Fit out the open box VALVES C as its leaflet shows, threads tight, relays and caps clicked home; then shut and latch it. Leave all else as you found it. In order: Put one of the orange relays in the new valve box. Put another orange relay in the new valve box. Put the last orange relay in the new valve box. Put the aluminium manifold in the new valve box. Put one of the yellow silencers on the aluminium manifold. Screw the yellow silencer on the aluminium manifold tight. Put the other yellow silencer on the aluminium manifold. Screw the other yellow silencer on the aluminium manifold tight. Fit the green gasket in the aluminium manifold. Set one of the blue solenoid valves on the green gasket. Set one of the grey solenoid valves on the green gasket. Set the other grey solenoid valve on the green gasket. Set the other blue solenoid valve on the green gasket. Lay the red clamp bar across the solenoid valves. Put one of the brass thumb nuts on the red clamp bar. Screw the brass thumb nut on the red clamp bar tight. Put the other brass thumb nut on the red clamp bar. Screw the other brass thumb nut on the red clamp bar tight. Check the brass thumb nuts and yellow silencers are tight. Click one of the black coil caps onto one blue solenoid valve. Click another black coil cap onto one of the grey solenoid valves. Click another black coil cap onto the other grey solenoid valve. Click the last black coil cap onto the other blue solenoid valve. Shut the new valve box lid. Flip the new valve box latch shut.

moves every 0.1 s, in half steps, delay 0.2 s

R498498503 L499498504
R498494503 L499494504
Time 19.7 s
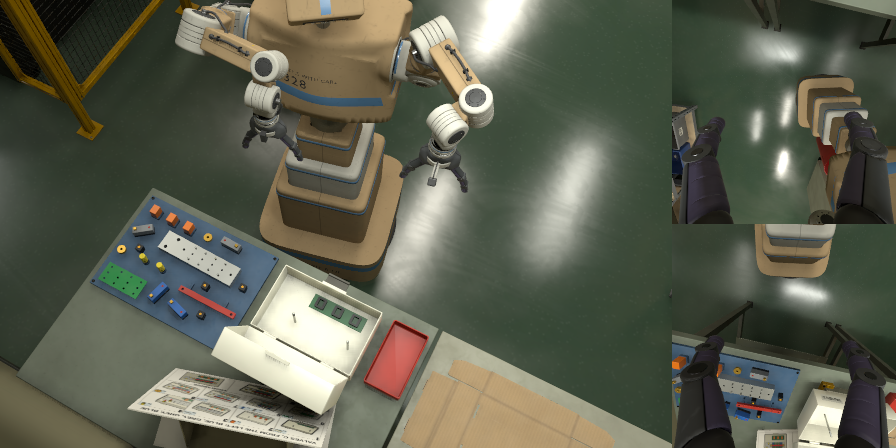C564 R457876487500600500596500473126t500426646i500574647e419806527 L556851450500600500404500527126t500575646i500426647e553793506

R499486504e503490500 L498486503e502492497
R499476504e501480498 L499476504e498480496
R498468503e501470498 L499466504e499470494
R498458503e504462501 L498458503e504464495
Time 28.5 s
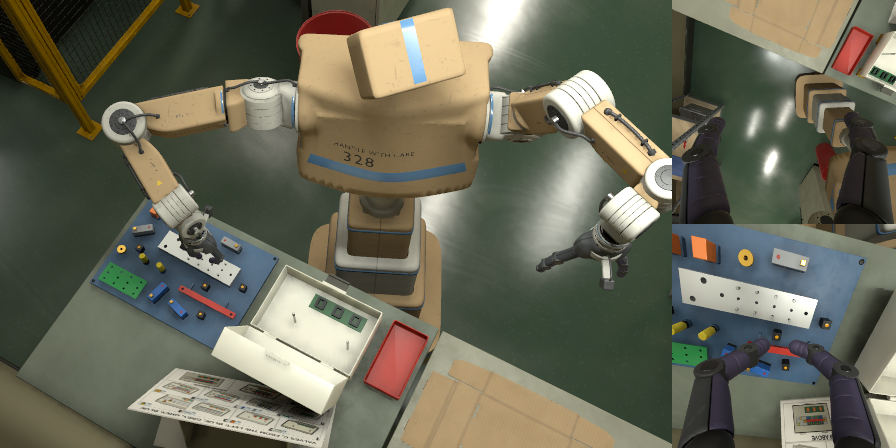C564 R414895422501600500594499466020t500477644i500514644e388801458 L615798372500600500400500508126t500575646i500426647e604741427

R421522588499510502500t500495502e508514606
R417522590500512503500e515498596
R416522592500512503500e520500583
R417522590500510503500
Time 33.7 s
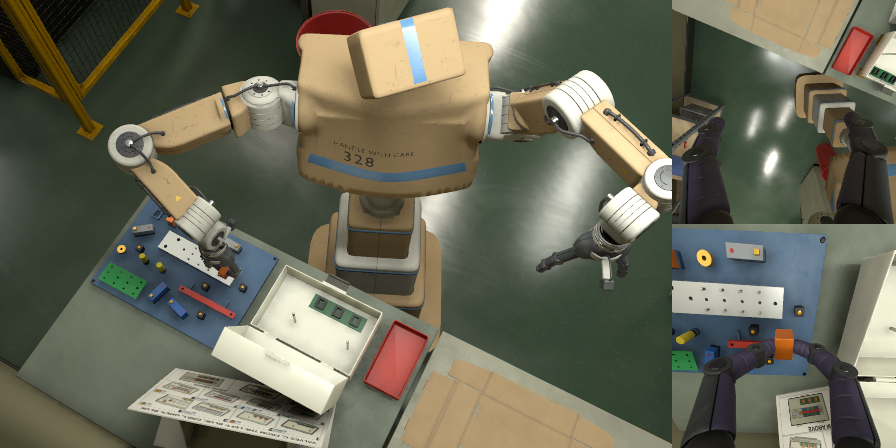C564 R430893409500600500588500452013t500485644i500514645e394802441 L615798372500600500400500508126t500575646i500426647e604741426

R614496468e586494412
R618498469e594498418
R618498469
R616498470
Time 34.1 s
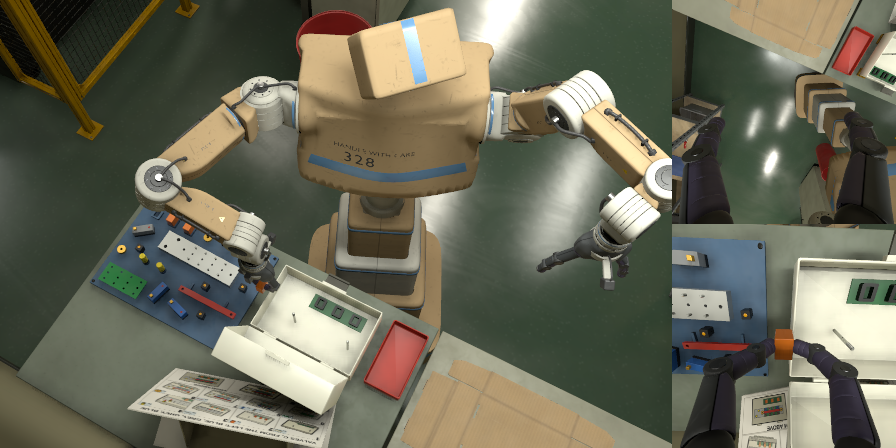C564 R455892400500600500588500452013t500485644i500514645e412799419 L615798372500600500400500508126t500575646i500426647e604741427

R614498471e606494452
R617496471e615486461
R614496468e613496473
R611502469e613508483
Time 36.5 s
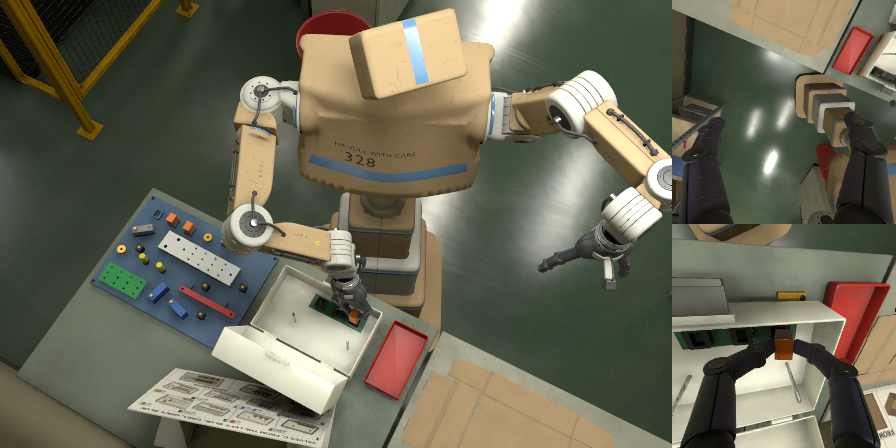C564 R509907386514596475586475455013t500485644i500514645e452811402 L616798372500600500400500508126t500575646i500426647e605741427

R500498507
R498498506503500502500
R498500503508500506500
R501498498516500509500
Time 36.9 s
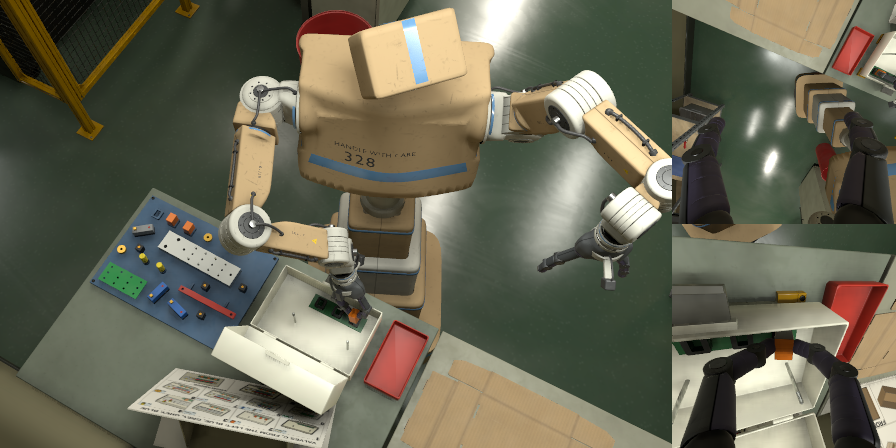C564 R509908387516594471585472456013t500485644i500514645e452812402 L616798372500600500400500508126t500575646i500426647e604741427

R504500495522500511500
R503500492524500511500
R503500492524500511500
R502502494521500508500
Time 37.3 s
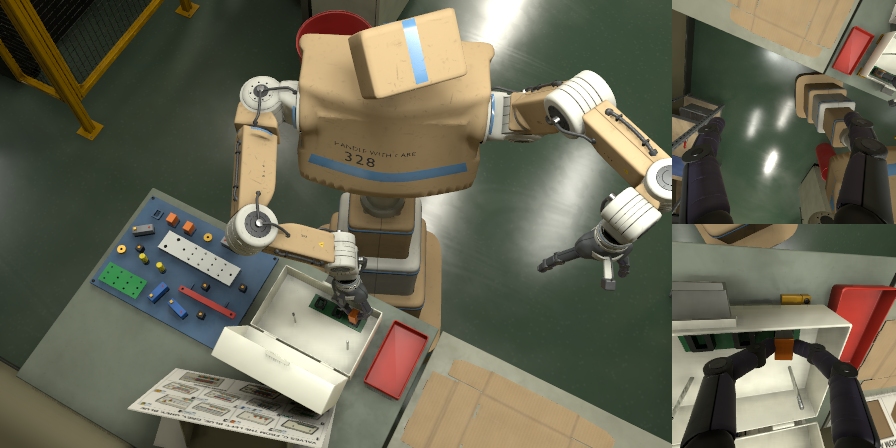C564 R509908387510598482587483454013t500485644i500514645e456811401 L616798372500600500400500508126t500575646i500426647e604741427

R501504496515500506500
R500506497
R499508502t500526486i500460474
R499508502
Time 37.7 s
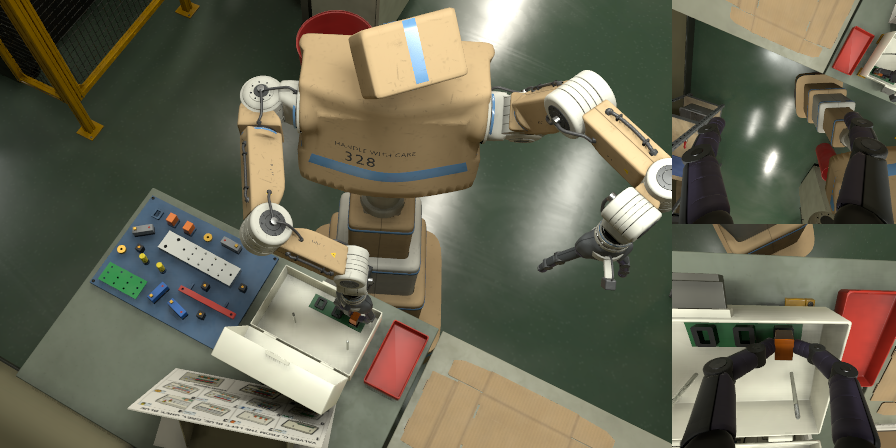C564 R510908385503600497588496452013t500485644i500514645e463811401 L616798372500600500400500508126t500575646i500426647e604741427

R499510502
hold
hold
hold
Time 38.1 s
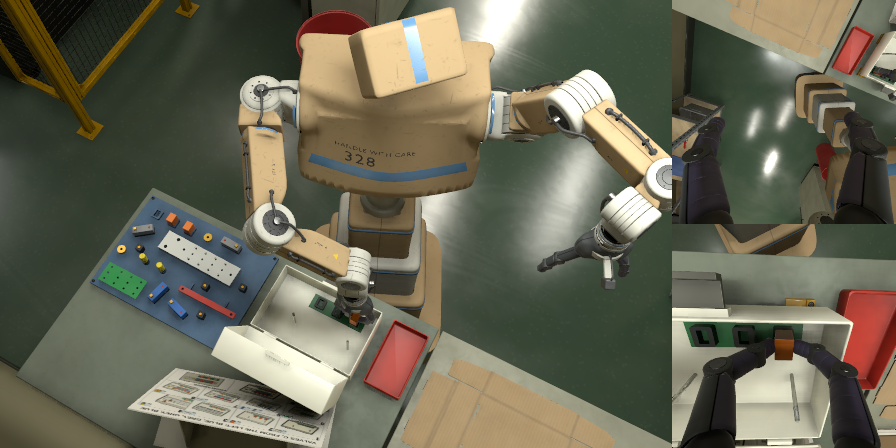C564 R510909385503600498588497452013t500485644i500514645e464811401 L615798372500600500400500508126t500575646i500426647e604741426

R498498503
R498494503
R499494502
hold
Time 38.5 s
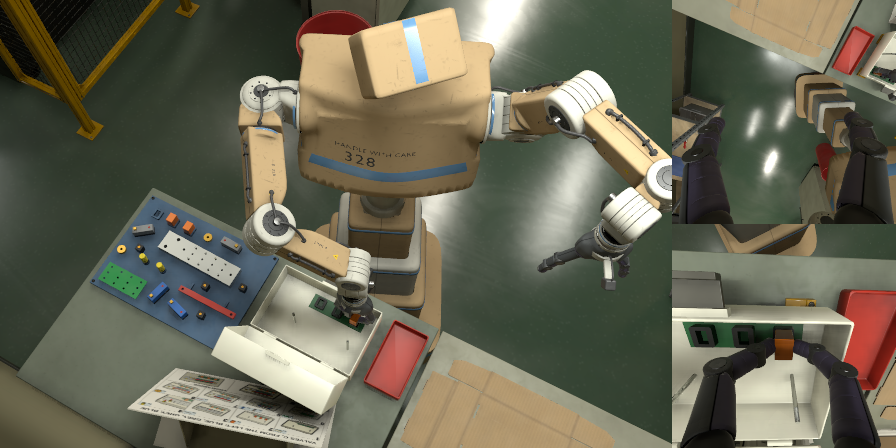C564 R510909385503600498588497452013t500485644i500514645e464811401 L616798372500600500400500508126t500575646i500426647e604741426

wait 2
Rt500521490i500468482
Rt500507497i500488495
Rt500499500i500501500
R498492503t500497500i500503500
R498466503
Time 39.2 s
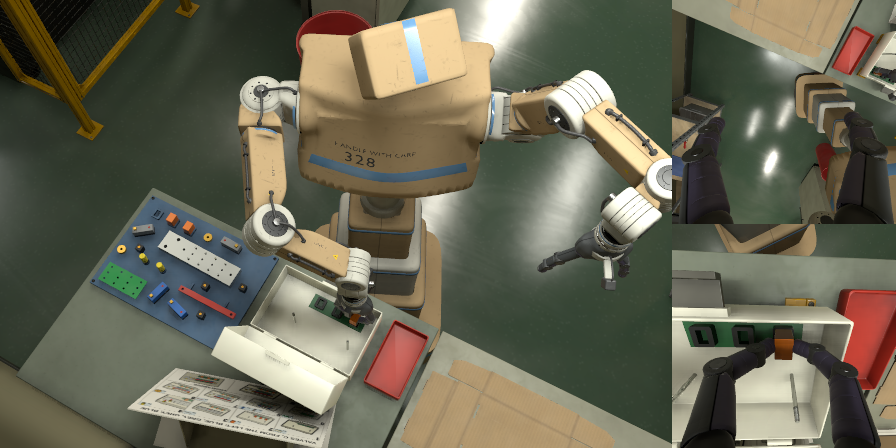C564 R510909385503600498588497452014t500484645i500515645e464811401 L616798372500600500400500508126t500575646i500426647e604741427

R488440506t500501500i500500499
R448440513t500498500i500503500e444454498
R408456523t500496501i500505501e411458505
R383476529t500495501
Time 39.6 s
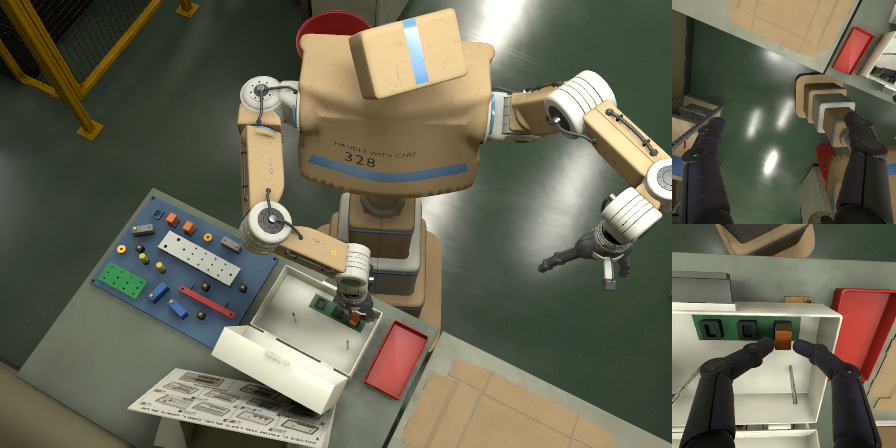C564 R509902385503600497588496452019t500482645i500517645e462807401 L616798372500600500400500508126t500575646i500426647e604741427

R374492530503500502500i500504501
R373498532t500498501
R377498530
R376498532t500499500e396488555
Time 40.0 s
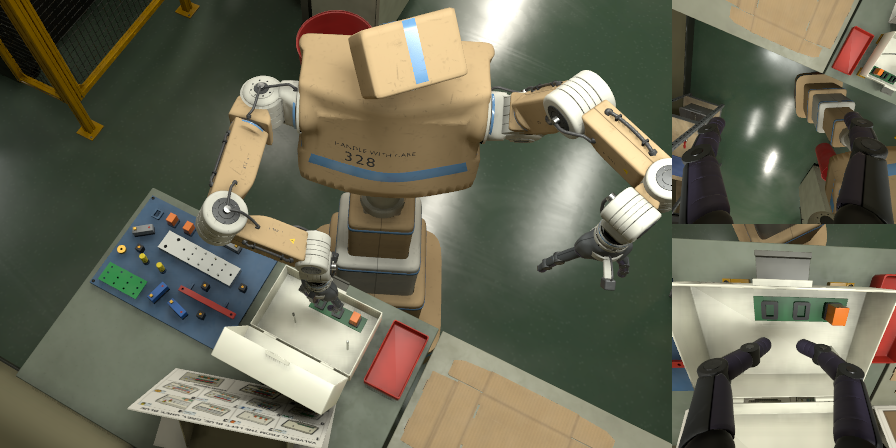C564 R486897390503600497588496452028t500478646i500522646e439801404 L615798372500600500400500508126t500575646i500426647e604740427

R378498533
R381500538
R382502546503500502500i500501500
R393506562
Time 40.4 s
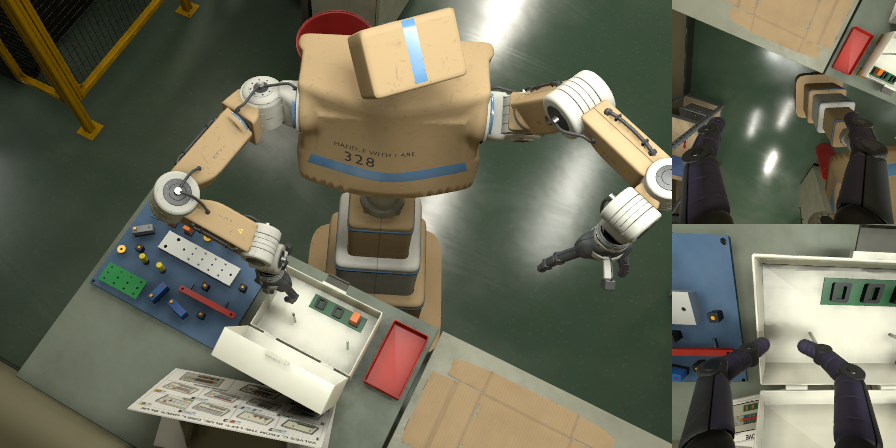C564 R459897397502600498588497452030t500476646i500523646e415799416 L615798372500600500400500508126t500575646i500426647e604740426

R404510581
R413512592
R417512593
R418512596
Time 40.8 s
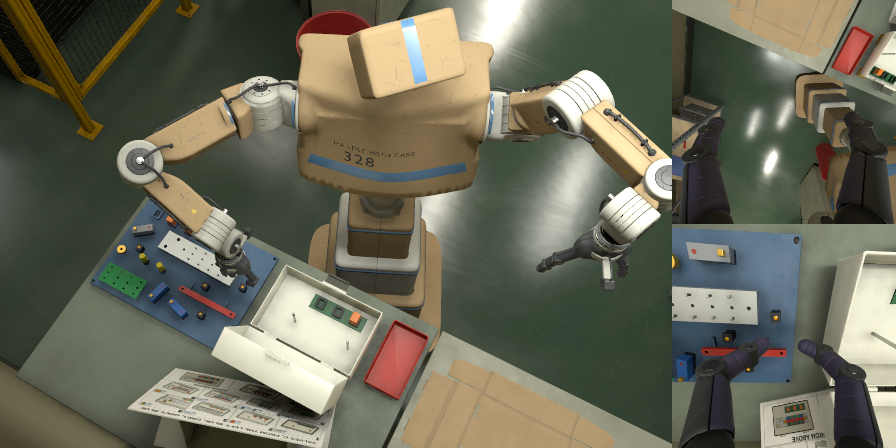C564 R435898410502600499588498452031t500476646i500523646e396801438 L615798372500600500400500508126t500575646i500426647e604741426

R421514595
R419514597500500503500
R419512594
R421514591502498504500e515510616
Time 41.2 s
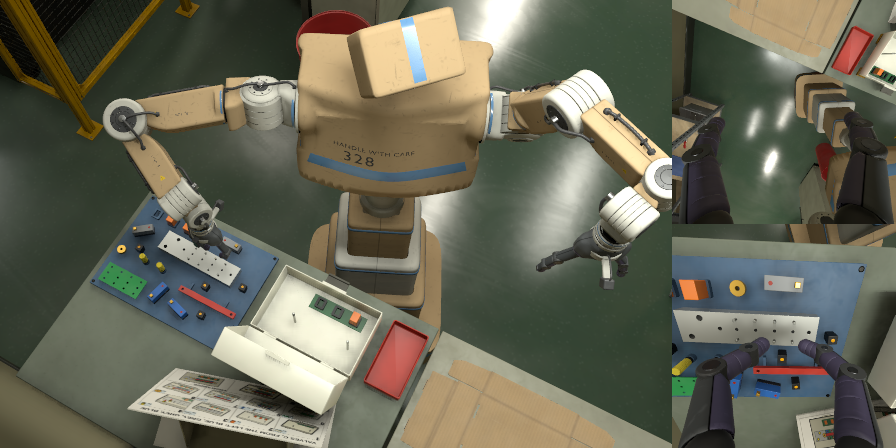C564 R416902430502600499588498452031t500476646i500523646e387806468 L615798372500600500400500508126t500575646i500426647e604741426

R430514583
R454518558
R477520530
R490512513
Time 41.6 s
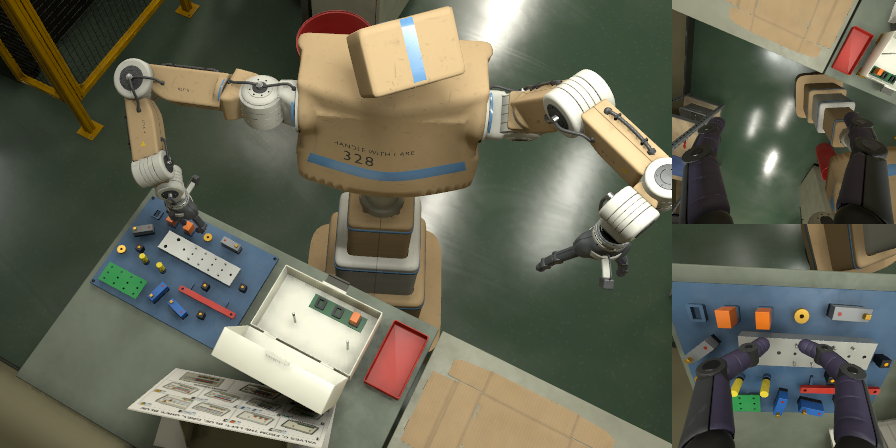C564 R399906450501600500588499453031t500476646i500523646e390809495 L615798372500600500400500508126t500575646i500426647e605741426

hold
hold
hold
R502510504
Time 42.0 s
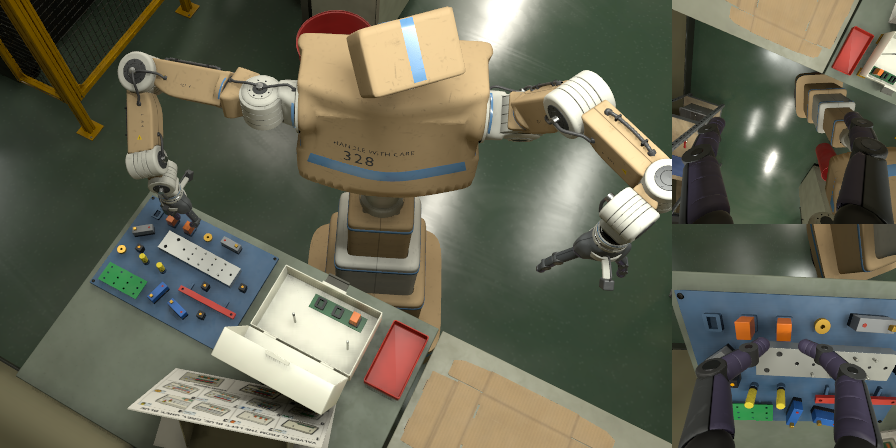C564 R395909454500600500588500453031t500476646i500523646e391809498 L615798372500600500400500508126t500575646i500426647e605741426

R502526504
R503530502e491494468
R503528502t500505500i500495500e490488467
R502524501t500503499i500497499e492492471
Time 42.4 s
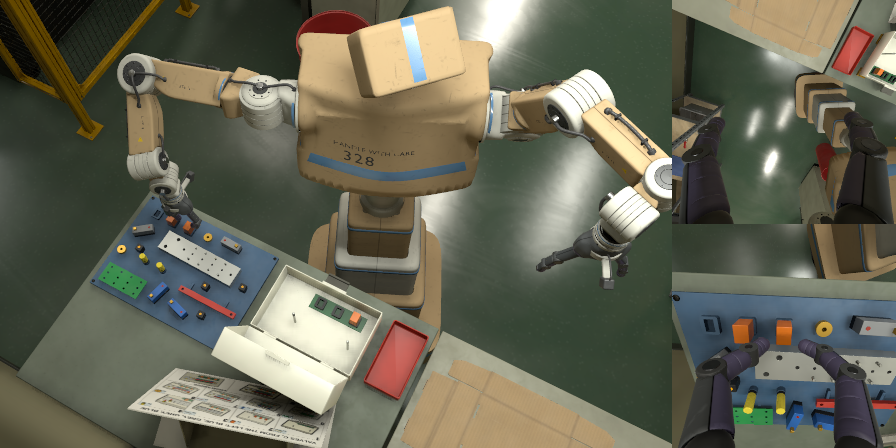C564 R396912454500600500588500453031t500476646i500523646e390809497 L615798372500600500400500508126t500575646i500426647e605741426

R502520501t500512496i500482494
Rt500504500i500496500
R502500501
Rt500505499i500492498
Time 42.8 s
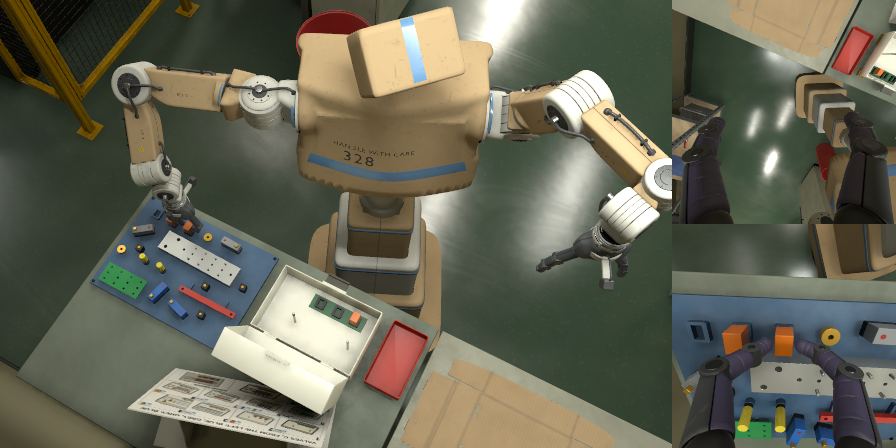C564 R396918454500600500588500453021t500481645i500518645e388807490 L615798372500600500400500508126t500575646i500426647e604741426

Rt500517492i500474487
Rt500527485i500461475
Rt500526485
R503496502t500527485i500461475
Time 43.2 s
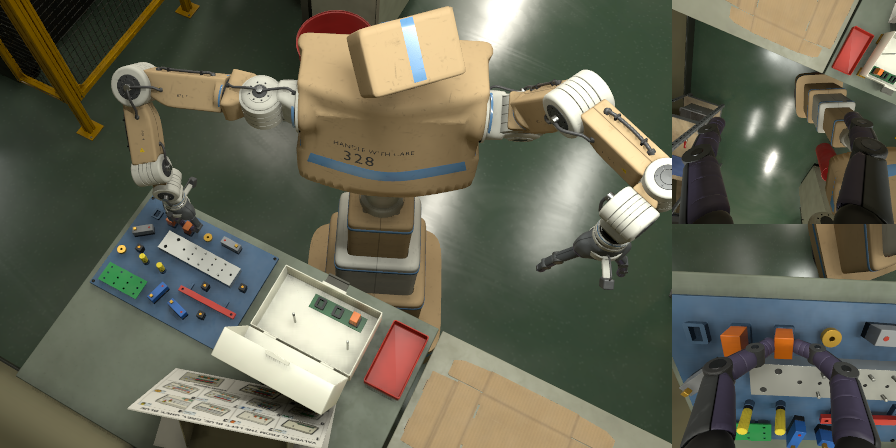C564 R396919454500600500588500453014t500484645i500515645e388807490 L615798372500600500400500508126t500575646i500426647e604741426

Ri500461476
hold
hold
R504468498
R512440491
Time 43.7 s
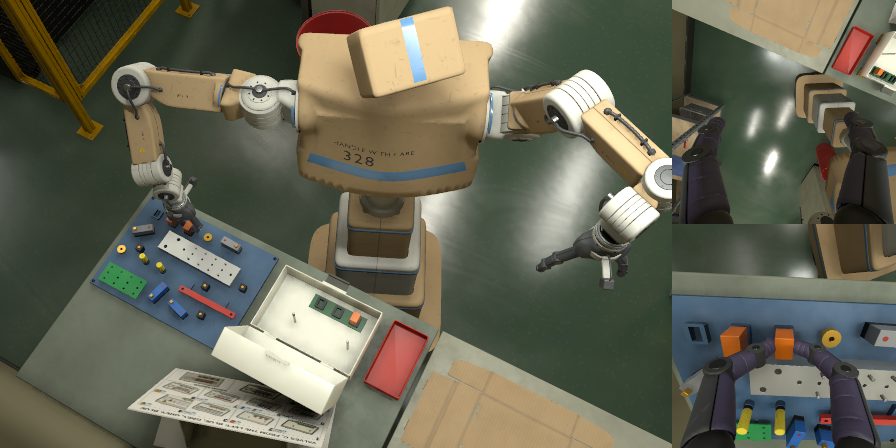C564 R396919454500600500588500453013t500485644i500515645e388807490 L615798372500600500400500508126t500575646i500426647e604741426

R536436465
R559446435
R574458415
R579466412
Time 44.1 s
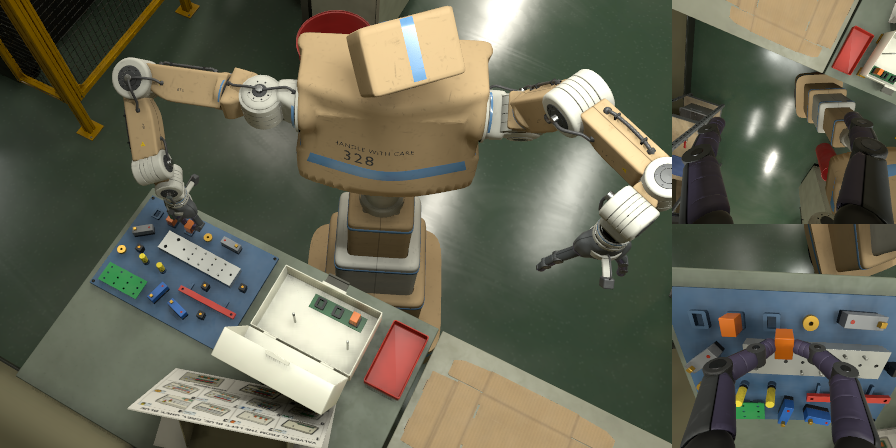C564 R401908448500600499588500453013t500485644i500515645e389806493 L615798372500600500400500508126t500575646i500426647e604741426

R582468411
R583470413
R582470414
R582470414
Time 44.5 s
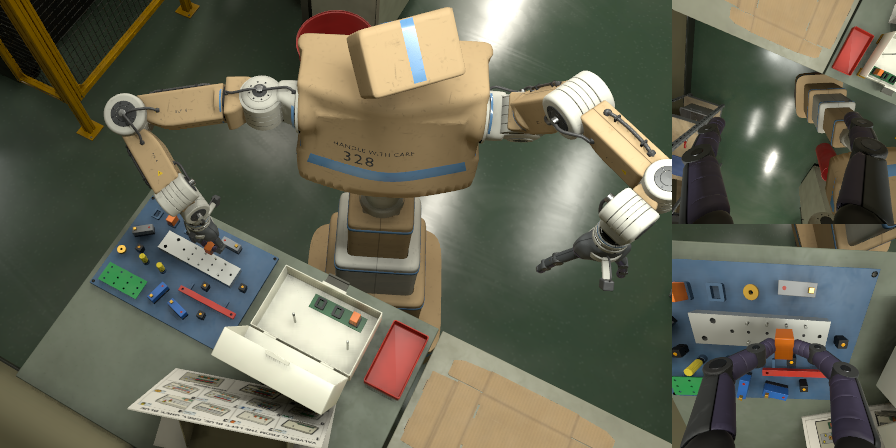C564 R418901429500600500588500453013t500485644i500515645e387807469 L615798371500600500400500508126t500575646i500426647e604741426

R583470413e550476375
R587472415e563460380
R593476427e576462389
R602482444e583478403
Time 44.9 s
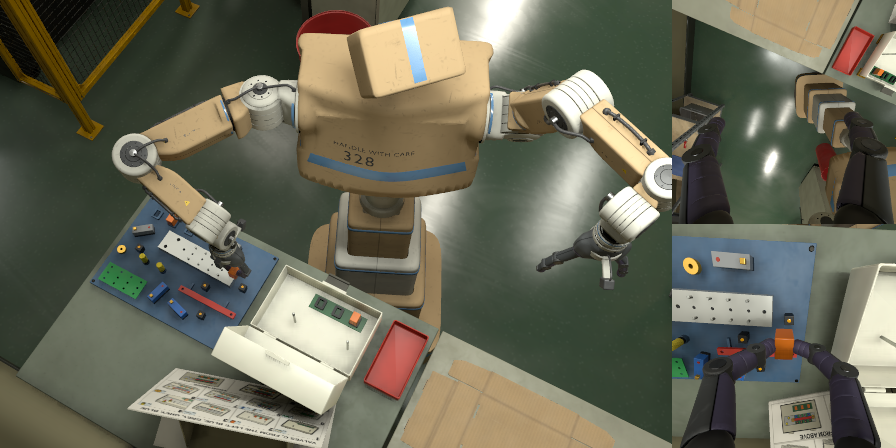C564 R436895409500600500588500453013t500485644i500515645e395805440 L615798372500600500400500508126t500575646i500426647e604741426

R612488462e588492413
R618492474e596496422
R620496480e605490431
R619498482e609490442
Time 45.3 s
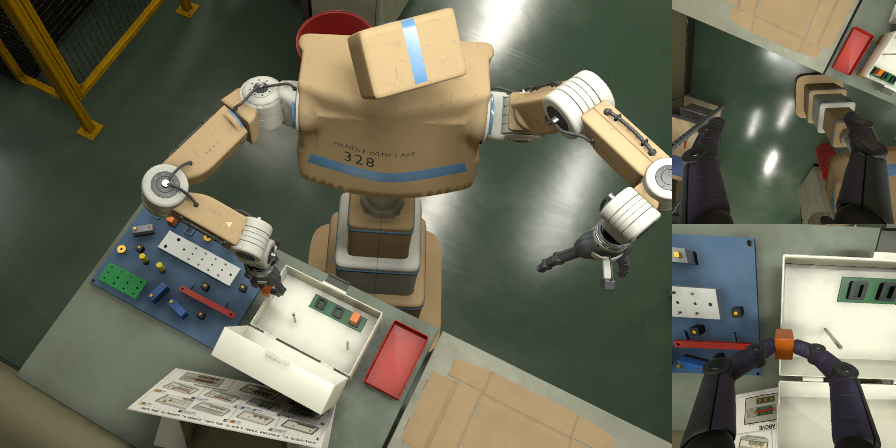C564 R459892397499600500588501453013t500485644i500515645e412799418 L615798372500600500400500508126t500575646i500426647e604741426

R622498482e612500452
R618502484e608510463
R600522487e595522474
R576540489
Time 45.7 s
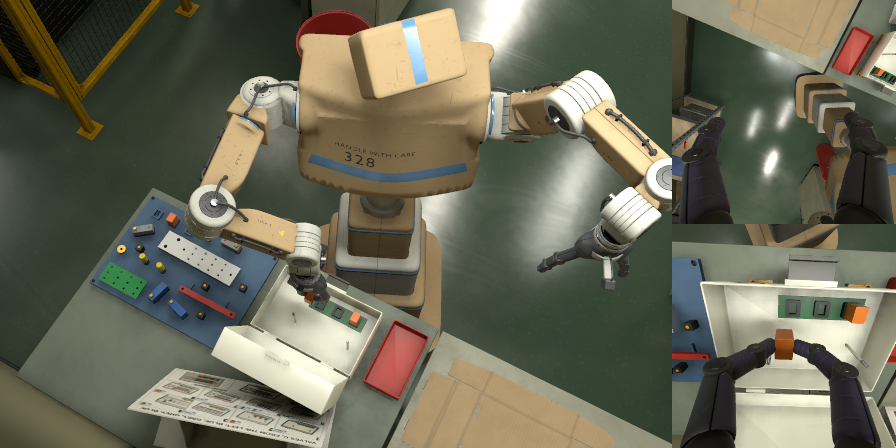C564 R485892393499600500588501453013t500485644i500515645e436798405 L615798372500600500400500508126t500575646i500426647e604741427

R542546494
R510540500
R496522502
R496506502
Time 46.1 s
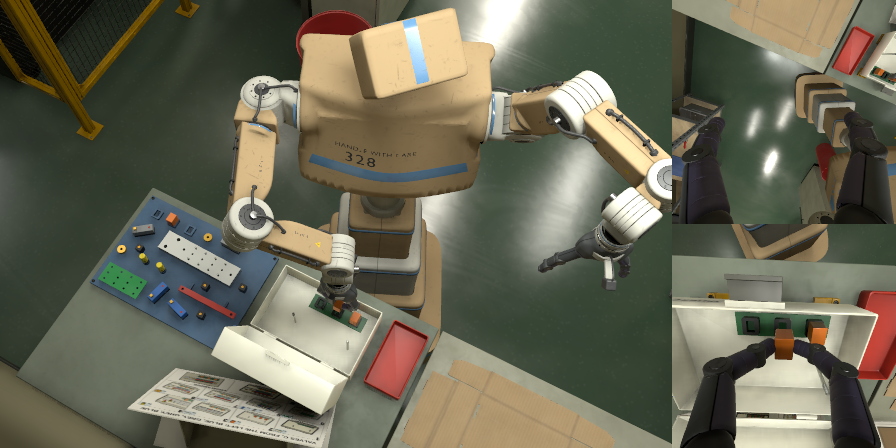C564 R499901391499600500588501453013t500485644i500515645e454804401 L616798372500600500400500508126t500575646i500426647e604741426

hold
hold
hold
hold
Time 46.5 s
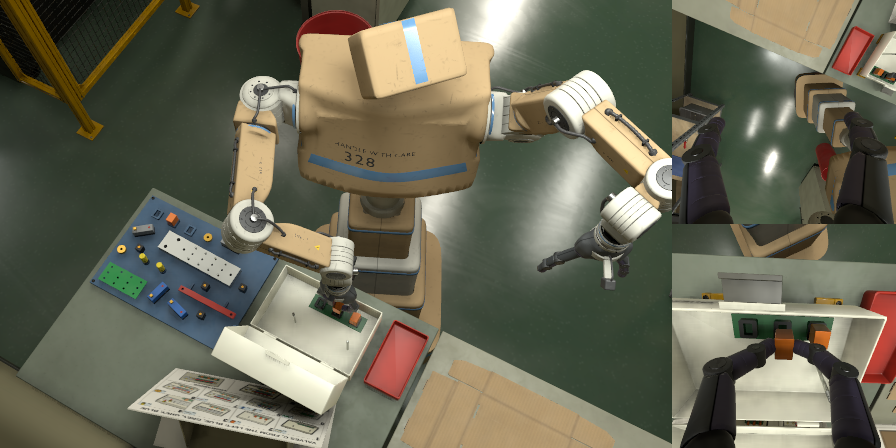C564 R499903391500600500588500453013t500485644i500515645e454806401 L615798372500600500400500508126t500575646i500426647e604741427

R495498504
R492498504
hold
hold
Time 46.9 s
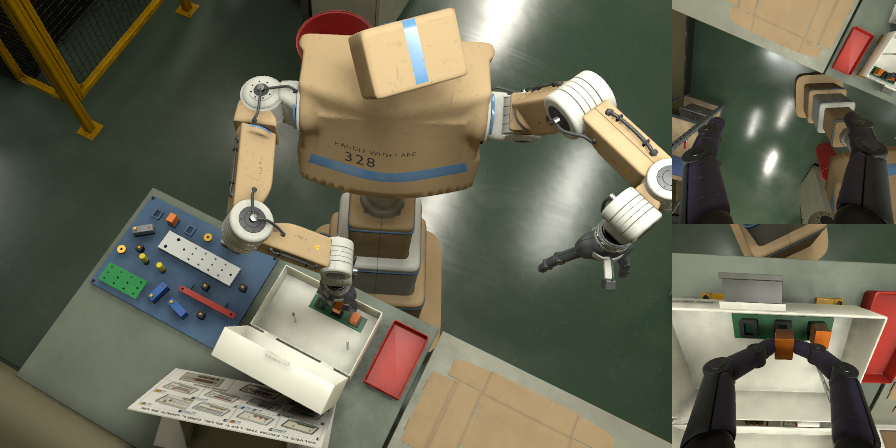C564 R499903391500600500588500453013t500485644i500515645e454806401 L616798372500600500400500508126t500575646i500426647e604741426

hold
R499500504498502499500
R498504506491502496500
R495506506485500494500
R494506508483500492500
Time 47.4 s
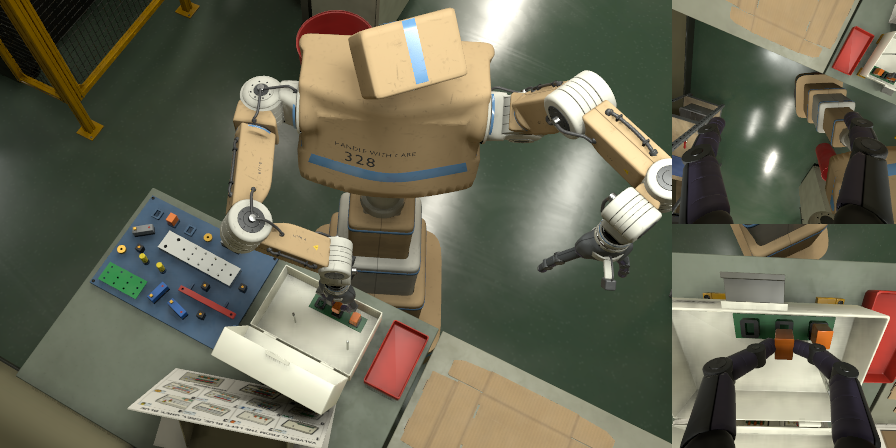C564 R498903391500600499588500452013t500485644i500515645e453807401 L616798372500600500400500508126t500575646i500426647e604741426

R494506508484500491500
R495506506484500491500
R497506508483500492500
R497508508483498492500t500526486i500461474
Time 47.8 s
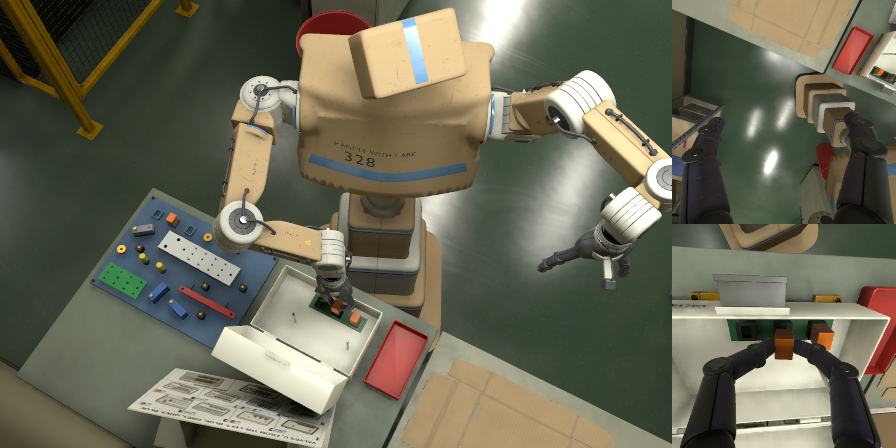C564 R498905392506599488588489453013t500485644i500515645e448809402 L615798372500600500400500508126t500575646i500426647e604741426

R497506508485498494500
R497504508488500496500
R497504508492500497500
R498502506
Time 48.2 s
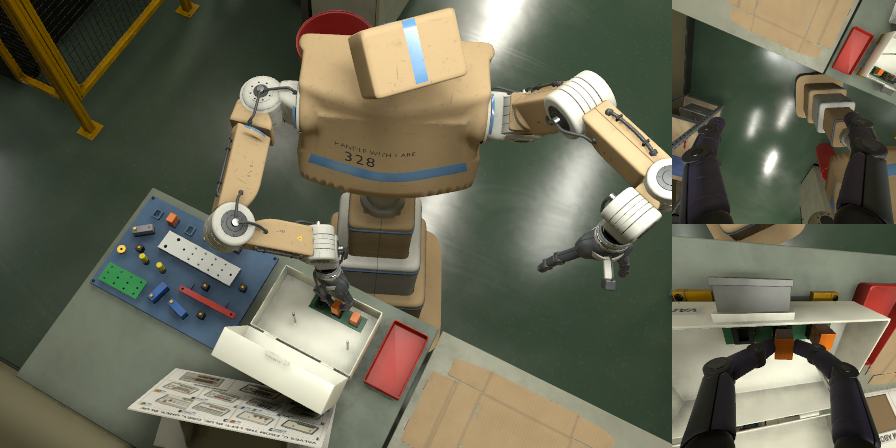C564 R498907392511596476587479456013t500485644i500514645e444812403 L615798372500600500400500508126t500575646i500426647e604741426

R498498506500500500500
R498498506505500504500
R500498503510500507500
R501500498517500510500
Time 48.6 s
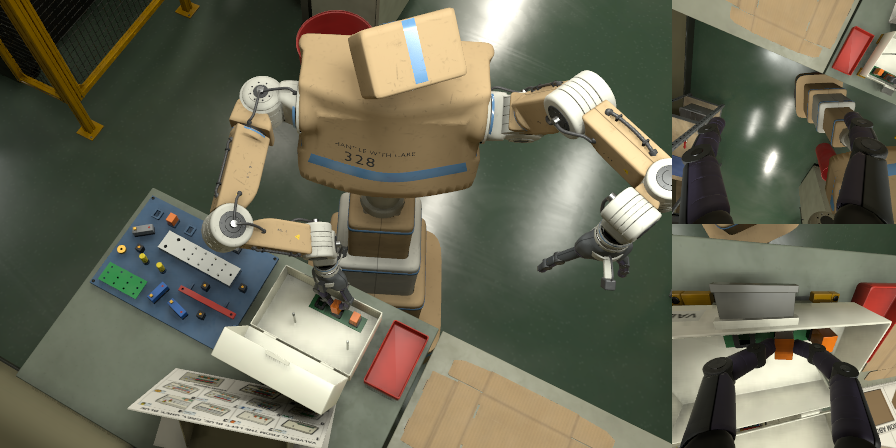C564 R497908393513596473587476456013t500485644i500515645e443813403 L615798372500600500400500508126t500575646i500426647e604741426

R502502494523500512500
R500502493524500511500
R500500493523500510500
R501502496518500509500
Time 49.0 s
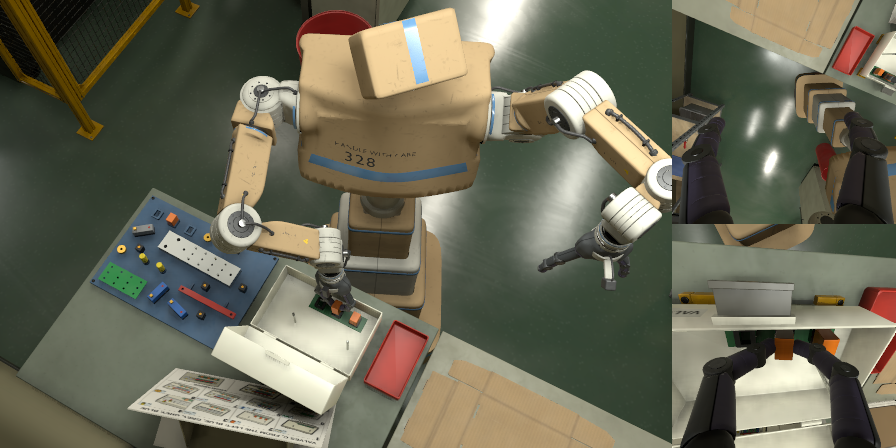C564 R498908392506599485588488454013t500485644i500514644e448812402 L616798372500600500400500508126t500575646i500426647e604741426

R500504497514500505500
R498506499e520500497
R499510502
R498510503
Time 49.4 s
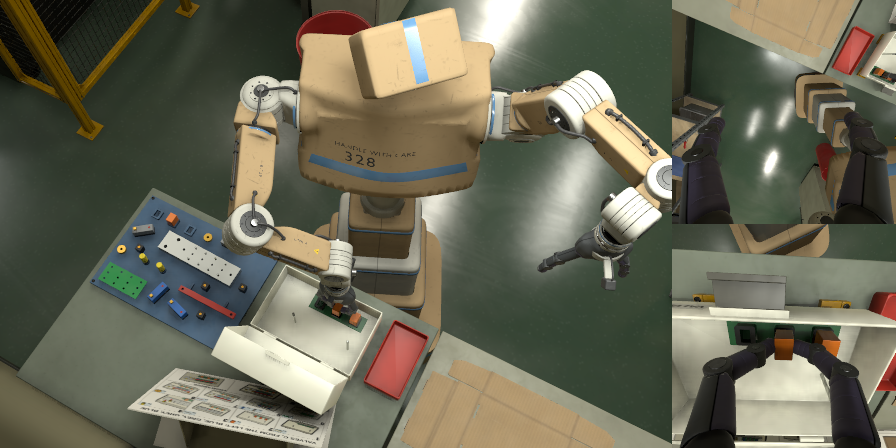C564 R498908391500600499588500453013t500485644i500514644e454811402 L616798372500600500400500508126t500575646i500426647e604741426

R498510503
hold
hold
R498498503
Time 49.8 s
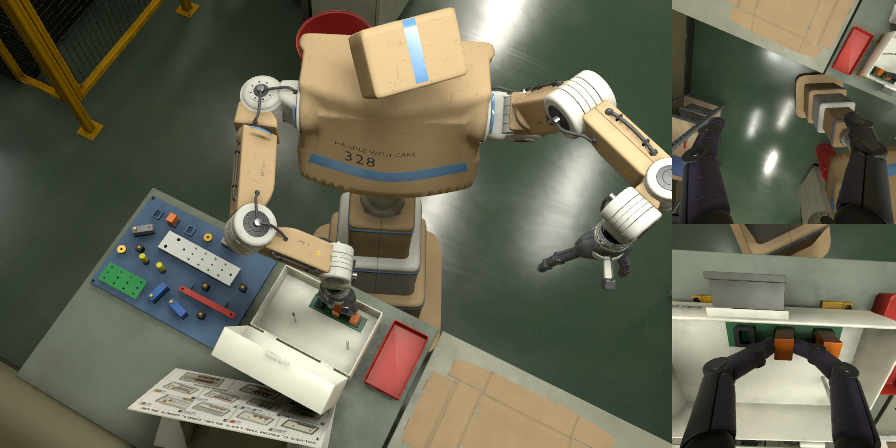C564 R499910391500600500588500453013t500485644i500514644e455811401 L615798372500600500400500508126t500575646i500426647e604741426

R498494503
R498492503
hold
hold
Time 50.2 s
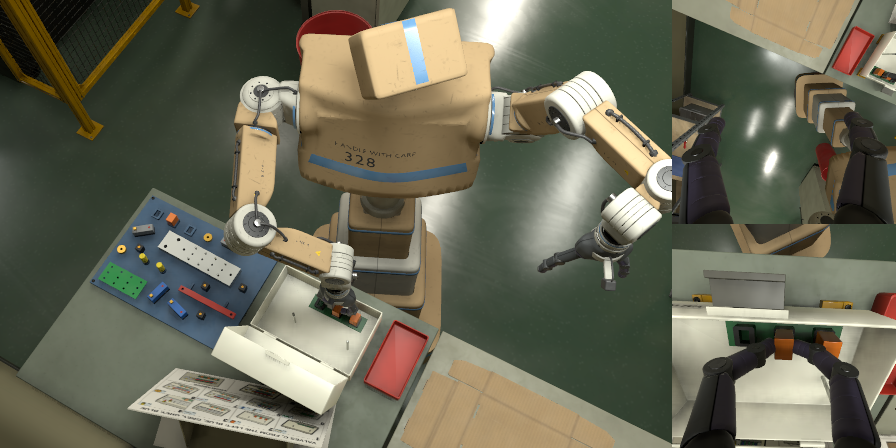C564 R499909391500600500588500453013t500485644i500514644e455811401 L616798371500600500400500508126t500575646i500426647e604741426

R498496503t500521490i500469483
R499498502t500507498i500489496
Rt500499500i500501500
R498492503t500498500i500502500
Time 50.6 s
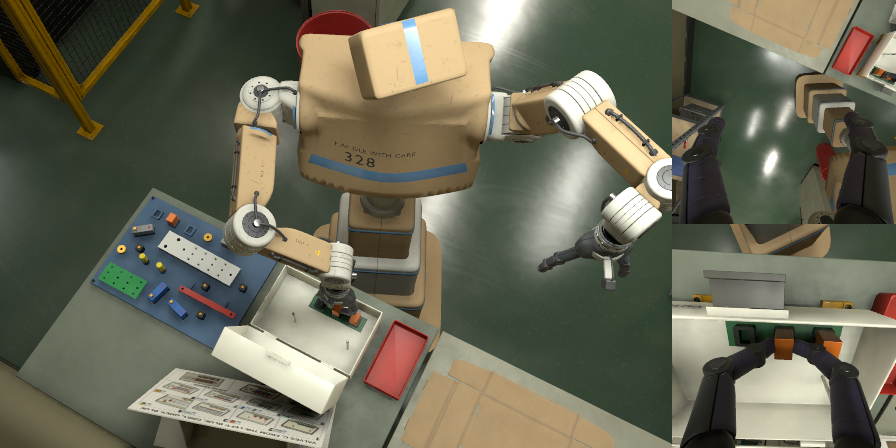C564 R498909391500600500588500453013t500484644i500514644e454811401 L616798372500600500400500508126t500575646i500426647e604741427

R496466502
R488440503t500500499i500499499
R449440511t500497500i500503500
R406454519t500496501i500505501
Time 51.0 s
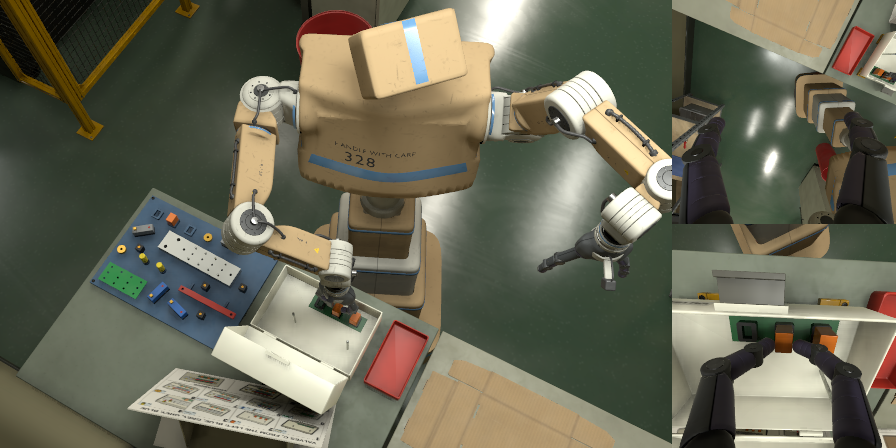C564 R498905391500600499588500453018t500482645i500517645e454809401 L616798372500600500400500508126t500575646i500426647e604741426

R382476521t500495502i500506502e393476529
R372492524502502501500e393482539
R372498524t500498501i500503501
R376498524
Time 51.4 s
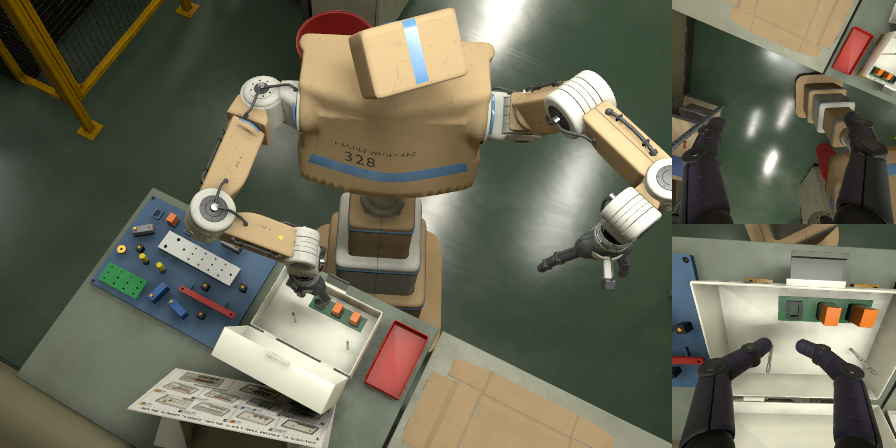C564 R477897394500600499588500453027t500478646i500521646e436801405 L615798372500600500400500508126t500575646i500426647e604741427

R377500530t500499500
R381500538
R389504554e419500587
R396508572e421504601
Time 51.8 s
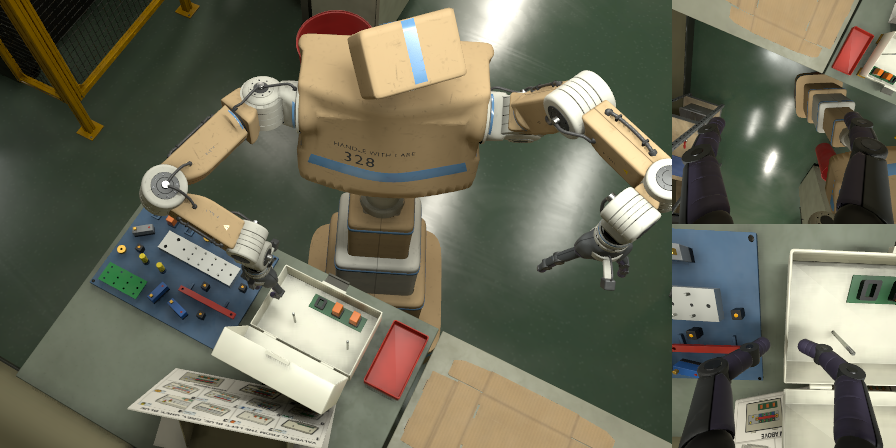C564 R450897400500600500588500452030t500477646i500523646e412800419 L615798372500600500400500508126t500575646i500426647e604741426

R405508583e432510609
R411510591e440520623
R413510592e455526636
R414510591
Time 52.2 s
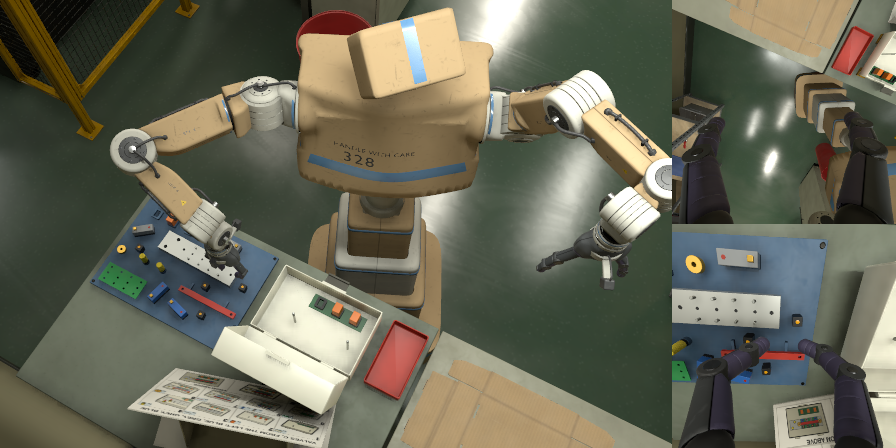C564 R427899416500600499588500453030t500476646i500523646e394801442 L615798372500600500400500508126t500575646i500426647e604741426

R412512594502502501500
R414512591 L503500502
R413510592
R414510591e521500608
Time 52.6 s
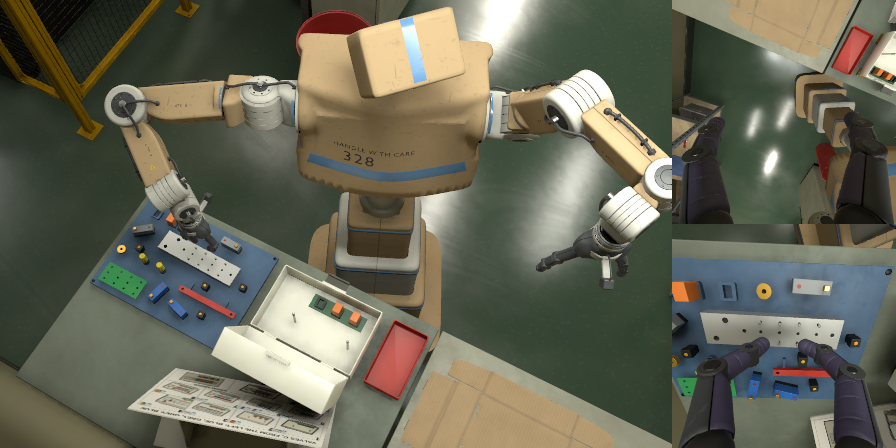C564 R408902436500600500588500452030t500476646i500523646e386807474 L615798372500600500400500508126t500575646i500426647e604741426

R418510586e525496586
R425512579
R449516554
R473520530
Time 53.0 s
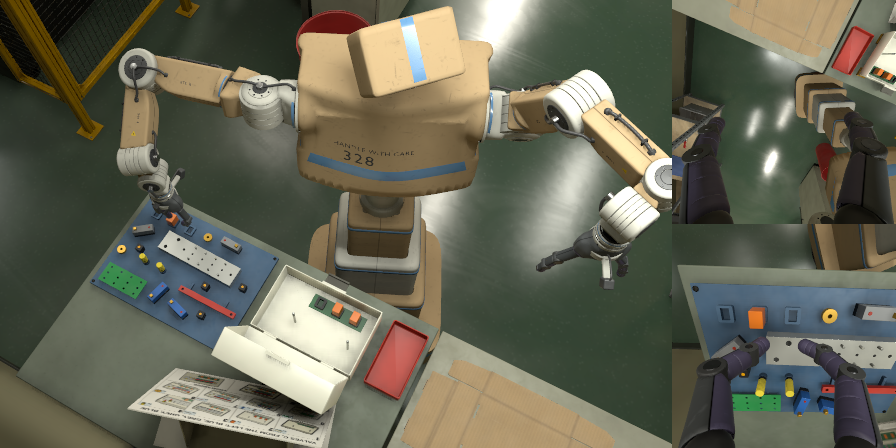C564 R389905455501600500588499452030t500476646i500523646e391808499 L615798372500600500400500508126t500575646i500426647e605741426

R490512513
hold
hold
hold
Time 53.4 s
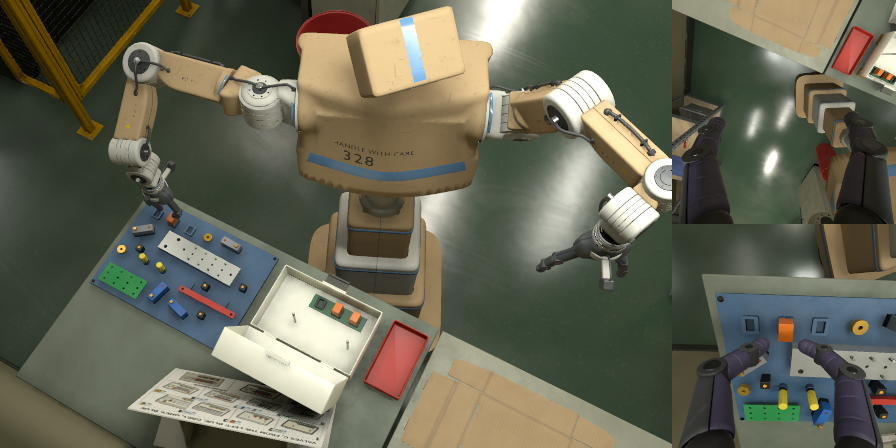C564 R383909461500600500588500452030t500476646i500523646e393808504 L615798372500600500400500508126t500575646i500426647e605741426

hold
hold
R504498501
R506498499
R504496501
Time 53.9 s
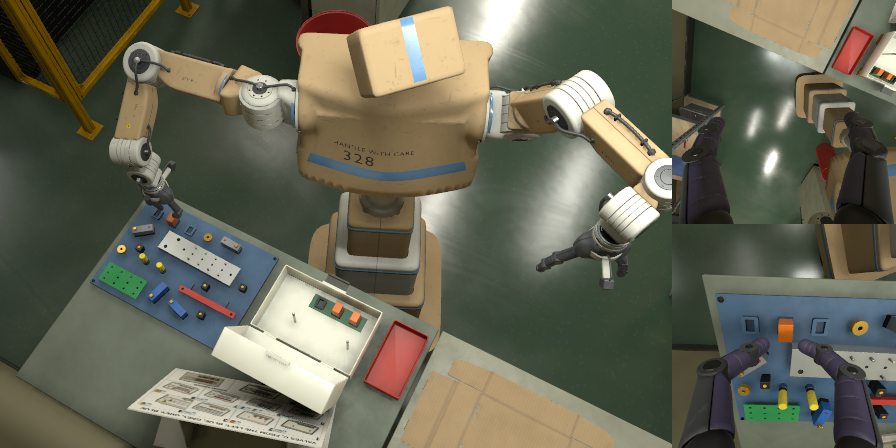C564 R383909461500600500588500452030t500476646i500523646e393808504 L615798372500600500400500508126t500575646i500426647e605741426

hold
hold
hold
R502512501
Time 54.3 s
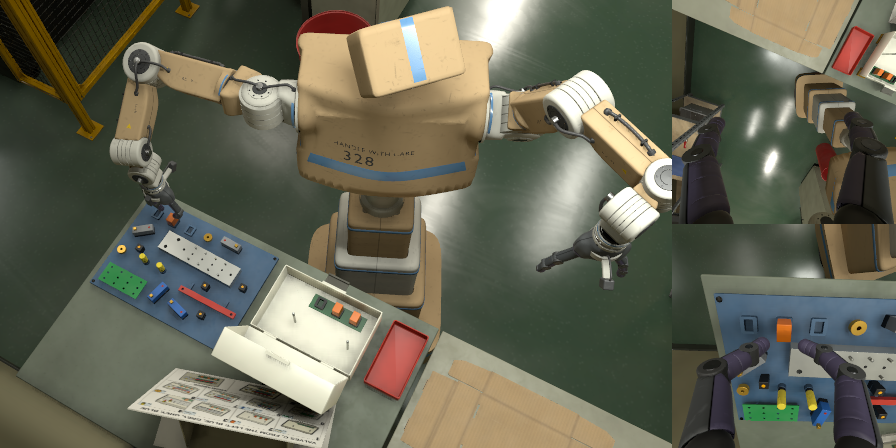C564 R383909460500600500588500452030t500476646i500523646e393808504 L615798372500600500400500508126t500575646i500426647e605741426

R502526501
R503528500
R503526500t500506500i500495500
R503524502t500503499i500496499e497510490
